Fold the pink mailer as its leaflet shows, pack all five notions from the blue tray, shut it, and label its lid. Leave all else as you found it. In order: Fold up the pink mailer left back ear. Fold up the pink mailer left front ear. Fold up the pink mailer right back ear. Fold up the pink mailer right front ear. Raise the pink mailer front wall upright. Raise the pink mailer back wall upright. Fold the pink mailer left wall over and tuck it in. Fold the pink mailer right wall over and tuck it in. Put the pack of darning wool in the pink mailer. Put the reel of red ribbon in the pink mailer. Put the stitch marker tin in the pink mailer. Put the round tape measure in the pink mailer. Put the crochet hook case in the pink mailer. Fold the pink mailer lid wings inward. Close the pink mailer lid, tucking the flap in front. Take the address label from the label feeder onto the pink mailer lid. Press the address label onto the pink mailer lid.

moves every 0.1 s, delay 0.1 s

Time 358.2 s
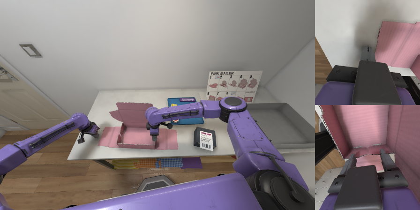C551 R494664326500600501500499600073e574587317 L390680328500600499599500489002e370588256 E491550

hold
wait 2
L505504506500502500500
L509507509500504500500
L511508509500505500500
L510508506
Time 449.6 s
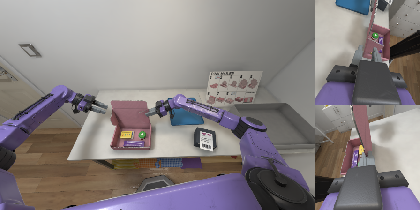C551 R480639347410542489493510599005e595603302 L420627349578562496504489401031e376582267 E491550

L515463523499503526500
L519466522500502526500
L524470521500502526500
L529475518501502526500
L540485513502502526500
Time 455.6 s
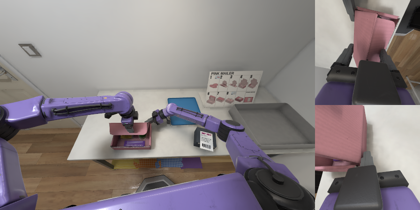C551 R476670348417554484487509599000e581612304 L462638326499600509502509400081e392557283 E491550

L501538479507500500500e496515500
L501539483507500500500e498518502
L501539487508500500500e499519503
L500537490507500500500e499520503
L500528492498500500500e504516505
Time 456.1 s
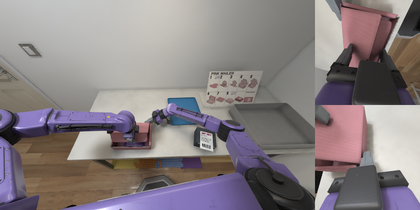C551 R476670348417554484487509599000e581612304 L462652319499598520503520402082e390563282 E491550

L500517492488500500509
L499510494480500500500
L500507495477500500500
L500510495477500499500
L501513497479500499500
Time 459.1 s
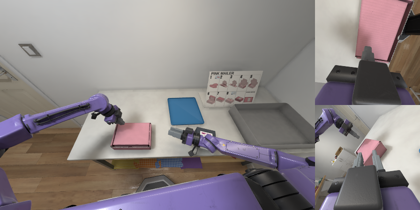C551 R517643320410513541540559570030e627593259 L444646334525597504502503400000e378570270 E491550

R525502481489520512500e505475503
R527502479489520512500e502479504
R528503479489520512500e501483503
R527503478489520512500
R527503478489520513500
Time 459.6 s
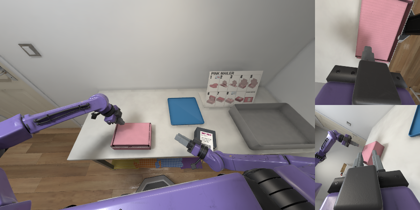C551 R527644312422507562545575549030e629583260 L444646334525597504502503400000e378570270 E491550

R528503477489520513500
R528502477489520513500
R528501477489520513500
R527502478489520513500
R527502478489520514500
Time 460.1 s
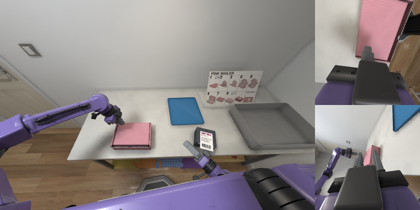C551 R538645303440506580541588524030e629581259 L444646334525597504502503400000e378570270 E491550

R527503479489520514500
R528504478489520514500
R528505479489520513500
R527507481489520513500
R527509484489520513500
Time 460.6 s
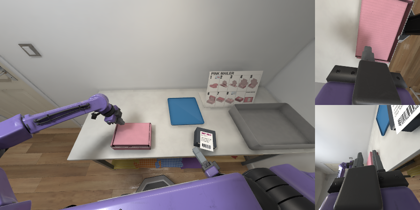C551 R549647294463511592528596500030e629583257 L444646334525597504502503400000e378570270 E491550

R527511487489520514500
R527513489489519514500
R528514490489520514500
R527515491489520513500
R527516490489520513500
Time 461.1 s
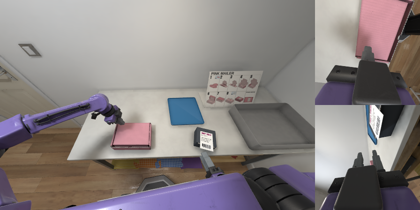C551 R559652289485521597507598480030e629585254 L444646334525597504502503400000e378570270 E491550

R523513491490517511500
R515509494
R508504497497506503500
hold
hold
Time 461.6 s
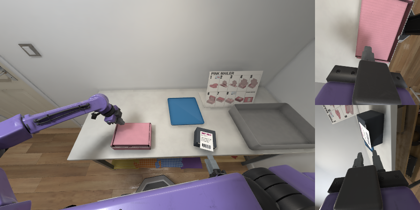C551 R566656286499530595492595470030e629585253 L444646334525597504502503400000e378570270 E491550

hold
R506510513507500499500
R511519525513500497500
R515523534514500496500
R514518535511501497500
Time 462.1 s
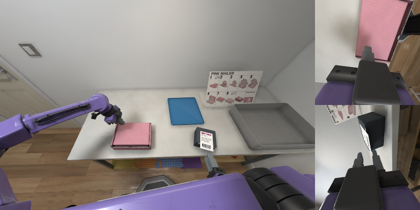C551 R569659291501522598493597478030e629588252 L444646334525597504502503400000e378570270 E491550

R511511531
R508506525
R505503516
hold
hold
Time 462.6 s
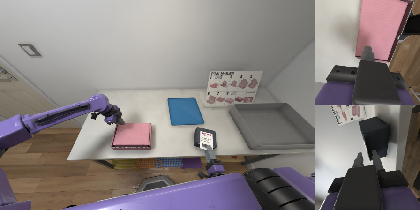C551 R573663301502515599495599485030e628592252 L444646334525597504502503400000e378570270 E491550

hold
hold
R500500500500500500470
hold
R500500500
hold
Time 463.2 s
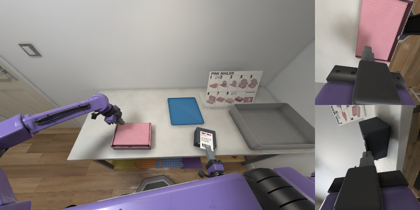C551 R573663302502514599495599486001e628592253 L444646334525597504502503400000e378570270 E491550

R499499499500500500500
R498493496501500500500
R487484494503499499500
R469474491504498499500
R450469491505497499500
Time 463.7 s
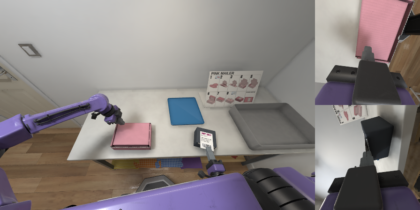C551 R572661301502513599496599487000e628591252 L443646334525597503502503400000e377570270 E491550

R439468494505496499500
R434474500504495499500
R432483507503494499500
R431492511502494500500
R430498513501494500500e467556493
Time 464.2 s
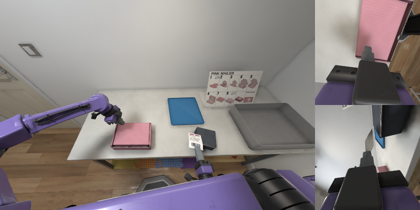C551 R550650300497507600498600493000e624603248 L444646334525597504502503400000e378570270 E491550

R429501513501494500500e462555496
R429502513500494500500e457553500
R428502514500493500500e454549505
R428502514500493500500
R428502515500493500500
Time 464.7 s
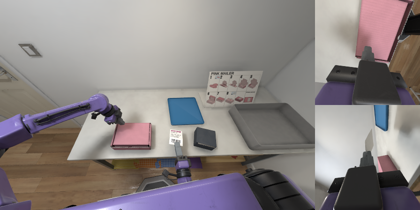C551 R522650305491506599499600494000e609625247 L444646334525597504502503400000e378570270 E491550

R428502515500494500500
R428503515500494500500
R428504514500494500500
R428504513500493500500
R427505513500493500500
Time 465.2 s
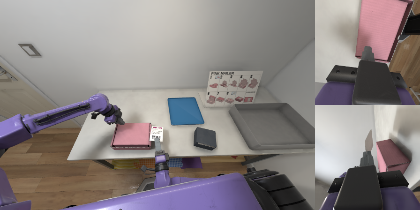C551 R494651311484505599499600495000e587640252 L444646334525597504502503400000e378570270 E491550

R427504513500493500500
R427505514500494500500
R439504511500495500500
R460503507
hold
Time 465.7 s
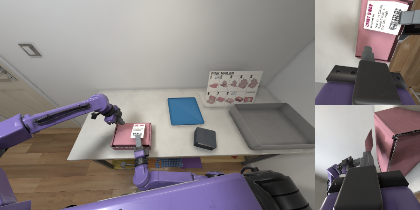C551 R466652316476504597500600496000e563645258 L444646334525597504502503400000e378570270 E491550

hold
R500501500499499500500
hold
hold
R503509497492500500500 L515506503500500505500
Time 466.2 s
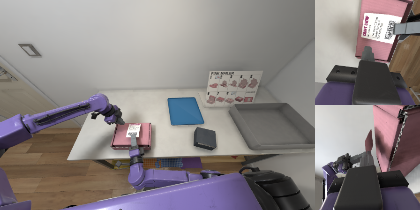C551 R461653317474504597500600495000e559645259 L443646334525597504502503400000e377570270 E491550

R506516494486500500500 L530511507500500510500e526499531
R507523491482500500500 L544517510500500514500
R506523492484500500500 L547521510500499516500
R502517494489500500500 L541529507501499516500
L531536504501499514500
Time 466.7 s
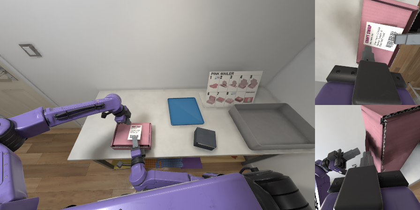C551 R463659315474519595500598480000e561646255 L454651337513599503502503400000e388570281 E491550

L518532501501500510500
L509524500
L503514499e505508503
L500509498
L499507498
